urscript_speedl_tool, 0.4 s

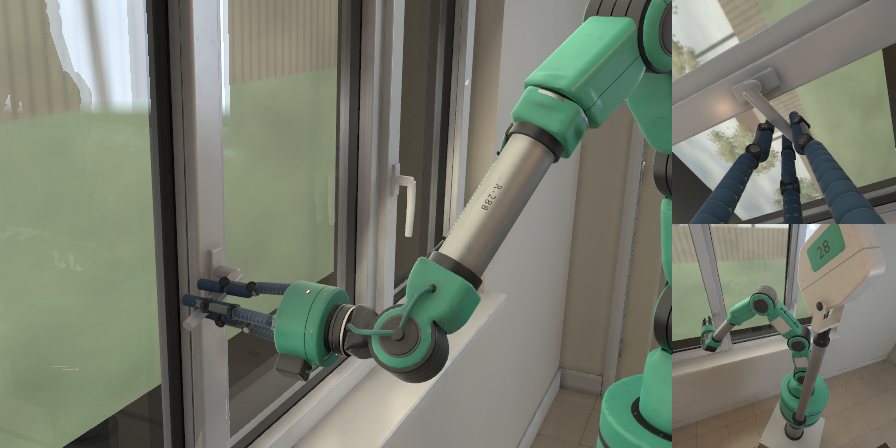R -173 399 1015, -90 -1 44, 13 95 27, 26. Camera 1752, 0 28 96, 100 -2 0

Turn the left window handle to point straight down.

speedl(in_tool([0.002, 0.050, 0.001, -0.01, -0.01, -0.70]), a=5)
rq_move(255)
